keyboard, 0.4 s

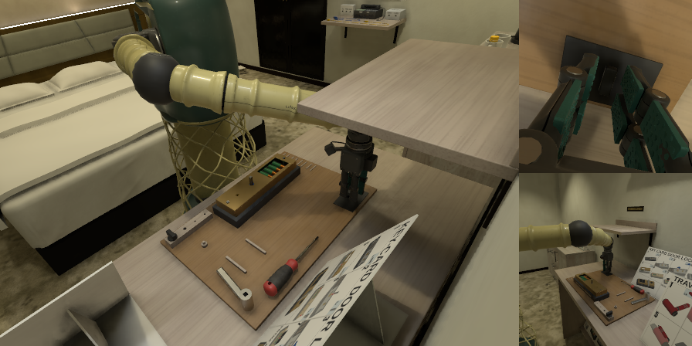R 213 571 636, 0 100 0, 67 0 75, 26. Base. Camera 620, -6 61 79, 100 9 0

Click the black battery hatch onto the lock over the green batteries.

> d2 f9 w1 i1 q1 j1
